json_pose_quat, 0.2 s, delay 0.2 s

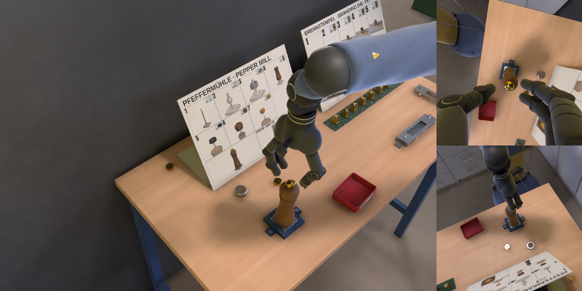R 639 -210 230, 0 1 -100, 99 17 0, 48, tips 0 -39 177, 15 31 178, -15 31 178. Base. Camera 237 337 1034, 53 -43 -73, -63 -77 -1
{"arm": {"position": [0.639, -0.210, 0.230], "rotation": [0.004, -0.645, -0.765, -0.002], "gripper": 0.048, "thumb": [0.000, -0.039, 0.177], "index": [0.015, 0.031, 0.178], "middle": [-0.015, 0.031, 0.178]}, "base": [0.000, 0.000, 0.000]}

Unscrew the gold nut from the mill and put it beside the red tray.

{"arm": {"position": [0.639, -0.214, 0.228], "rotation": [0.001, -0.647, -0.763, 0.001], "gripper": 0.040, "thumb": [0.000, -0.033, 0.177], "index": [0.015, 0.032, 0.178], "middle": [-0.015, 0.032, 0.178]}}
